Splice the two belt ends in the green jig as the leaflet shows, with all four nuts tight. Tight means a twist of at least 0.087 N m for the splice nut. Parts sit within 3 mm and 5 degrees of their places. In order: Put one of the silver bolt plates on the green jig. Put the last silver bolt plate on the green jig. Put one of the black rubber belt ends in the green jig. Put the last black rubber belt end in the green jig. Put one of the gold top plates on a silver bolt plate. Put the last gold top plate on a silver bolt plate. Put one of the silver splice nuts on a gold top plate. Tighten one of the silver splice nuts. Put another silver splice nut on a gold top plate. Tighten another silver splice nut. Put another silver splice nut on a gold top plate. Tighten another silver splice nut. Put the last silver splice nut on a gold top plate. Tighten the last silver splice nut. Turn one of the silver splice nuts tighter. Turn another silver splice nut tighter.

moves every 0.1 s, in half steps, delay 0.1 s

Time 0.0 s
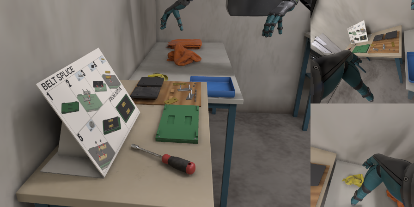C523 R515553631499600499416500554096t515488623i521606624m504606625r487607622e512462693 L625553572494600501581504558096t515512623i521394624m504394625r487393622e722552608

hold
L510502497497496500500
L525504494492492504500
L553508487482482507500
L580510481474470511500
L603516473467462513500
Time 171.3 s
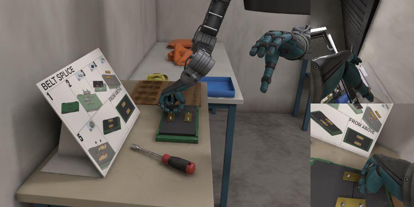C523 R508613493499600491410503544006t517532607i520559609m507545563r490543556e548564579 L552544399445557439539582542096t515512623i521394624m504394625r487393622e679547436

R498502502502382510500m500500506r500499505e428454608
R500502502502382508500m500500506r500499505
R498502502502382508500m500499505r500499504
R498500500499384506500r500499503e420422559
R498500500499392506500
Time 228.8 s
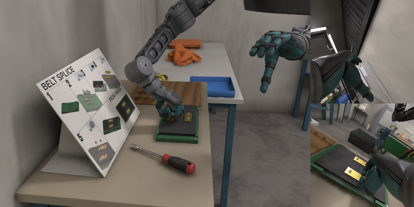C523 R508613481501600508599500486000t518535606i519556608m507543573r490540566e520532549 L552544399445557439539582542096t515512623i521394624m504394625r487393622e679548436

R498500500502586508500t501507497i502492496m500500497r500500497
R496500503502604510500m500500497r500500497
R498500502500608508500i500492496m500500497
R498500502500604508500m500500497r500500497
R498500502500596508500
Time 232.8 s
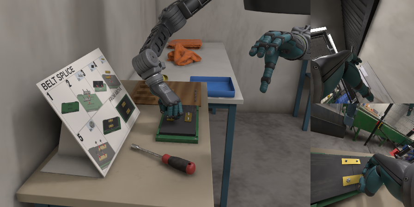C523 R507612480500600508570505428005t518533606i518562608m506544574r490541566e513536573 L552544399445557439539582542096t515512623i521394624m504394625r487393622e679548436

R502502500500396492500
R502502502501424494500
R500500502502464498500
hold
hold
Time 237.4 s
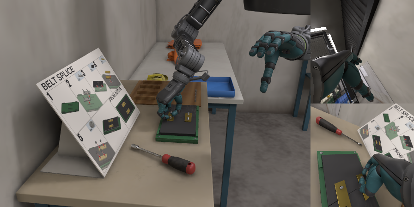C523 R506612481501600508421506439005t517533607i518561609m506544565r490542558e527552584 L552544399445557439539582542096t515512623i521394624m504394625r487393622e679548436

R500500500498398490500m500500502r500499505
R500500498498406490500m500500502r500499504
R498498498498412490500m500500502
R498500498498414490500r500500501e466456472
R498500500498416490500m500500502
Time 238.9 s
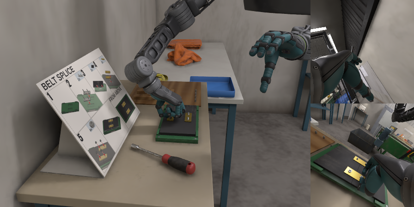C523 R508613480501600507599499488004t517533606i518561608m506544574r490540566e520530547 L552544399445557439539582542096t515512623i521394624m504394625r487393622e679548436

hold
R500500498500502502500t500502500i500498500
Rt500505500i500495500
R498500500500504500500
Ri500495500
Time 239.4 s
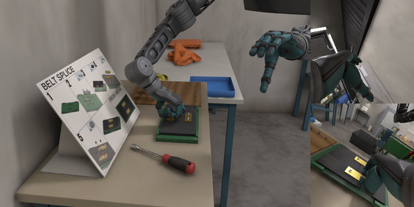C523 R508613481501600508600500491002t517535606i518559608m506544574r490540566e520530547 L552544399445557439539582542096t515512623i521394624m504394625r487393622e679548436

R500502500500504500500t501497500i501495500
R502502500500504500500t501499498i501497498
R500502502500510502500t501503497i501495496m500500497r500500498
R498500502500522502500t500507496i501494495r500500497
R496500501501554506500i501494496m500500497
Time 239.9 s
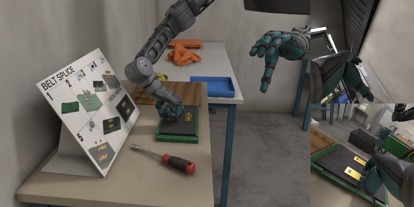C523 R508613481501600508599500487000t518535606i519556608m506544574r490540565e520531548 L552544399445557439539582542096t515512623i521394624m504394625r487393622e679548436

R496500501502586508500t501508496i502493496m500500497r500500497e463518611
R496500501500606508500m500500497r500500497
R496500503500608508500m500500497
R498500502500600508500i500492496m500500497r500500497
R500500502499590506500
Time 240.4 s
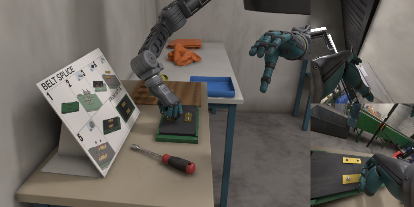C523 R506613480500600508567506426000t518535606i520556608m507544568r490540560e513535573 L552544399445557439539582542096t515512623i521394624m504394625r487393622e679547436

R500500502499586506500m500500497r500501497
R500500502499582506500
R500500502502580508500m500500497
R502500500502584508500m500501498r500501499e525534524
R502500500502588508500
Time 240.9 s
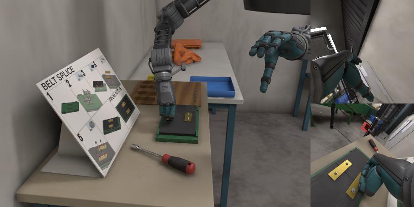C523 R506612481501600508500508400000t518535606i519556608m507544564r490541557e512536587 L552544399445557439539582542096t515512623i521394624m504394625r487393622e679547436

R502500500500594508500
R502500500500600510500t501508496r499501499
R502500500502606510500
R502500500502610510500e555548440
R502500500502610510500
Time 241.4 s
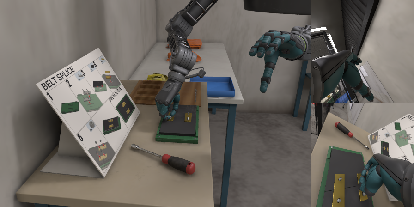C523 R506613482502600508426507433000t517535606i519556608m507545563r489543556e523549585 L552544399445557439539582542096t515512623i521394624m504394625r487393622e679548436

R502500500502610512500
R504500499504594509500
R504500497503556505500
hold
hold
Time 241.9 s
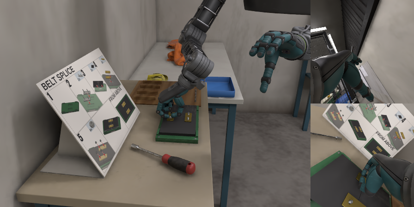C523 R507613482502600508400502507000t517535606i519556608m507545563r489543555e536556569 L552544399445557439539582542096t515512623i521394624m504394625r487393622e679548436

hold
Rt501507497i502493496
R500498498500490500500t500503499i500497498
R499496496500478498500t500499500i500501500e483492518
R499496496499448496500t500497500i499503500
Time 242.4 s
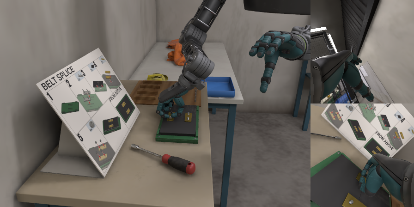C523 R507613482502600508400501504000t517535606i519556608m507545563r489543555e536556569 L552544399445557439539582542096t515512623i521394624m504394625r487393622e679548436

R499496496499416494500t500496501i499504500
R500500502500396492500t500498500i499505500m500499503r500499503e445470582
R500500502500390490500m500499507r500499505
R498500498498390490500t500501500m500498507r500499506
R500500498498390488500m500500506r501499506e444444544
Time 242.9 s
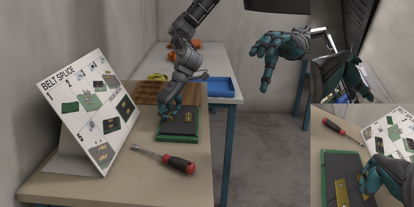C523 R506612481501600509425506434005t517532606i518561608m507543568r489542559e525550583 L552544399445557439539582542096t515512623i521394624m504394625r487393622e679548436

R500500500498398490500m500500505r501499505
R498498498498408490500m500500502
R500500498498414490500m500500502r500499502
R500500500498418490500
R498500500496418493500e477466466
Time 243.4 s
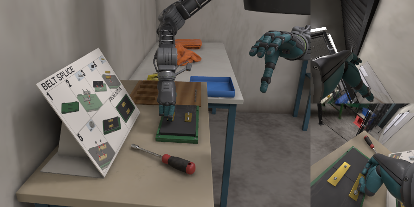C523 R507612480500600509492509401005t517533607i518562608m507543573r490540565e513538588 L552544399445557439539582542096t515512623i521394624m504394625r487393622e679548436

R500500498498416492500
R500500498498414492500
R504500497500410490500
R502502500500402490500
R502500500498394490500
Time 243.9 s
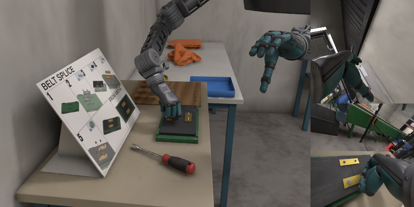C523 R507613480500600508567506426005t517533607i518562608m507543574r490540566e511533575 L552544399445557439539582542096t515512623i521394624m504394625r487393622e679547436

R502500500498394490500
R502504502500402492500
R502502502501434496500
R500500500
R497502505502494502500
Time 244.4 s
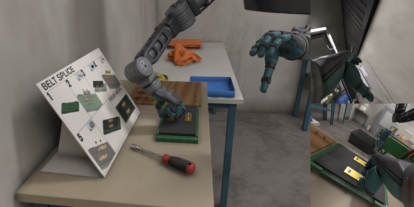C523 R508613480502600507600499491005t517533607i518562608m507543574r490540566e520530547 L552544399445557439539582542096t515512623i521394624m504394625r487393622e679547436

hold
hold
Rt501504500i501494500
R500500500500502500500
R500500500500504500500t500504500i501494500
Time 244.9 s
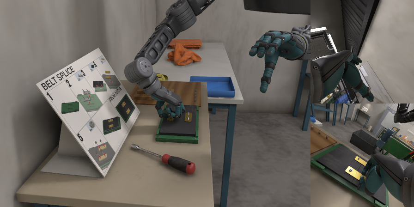C523 R508613481501600508600500492003t517534607i518561609m507543574r490540566e521530546 L552544399445557439539582542096t515512623i521394624m504394625r487393622e679547436

R500500500500504500500t500497499i501494499
R500500500500504500500t500499498i500497498
R498502500500504502500t500502498i500496497m500500498r500501498
R496500501500510502500t500504498i500496497m500500497r500500497
R496500501500522502500t500505498i501494497m500500497r500500497
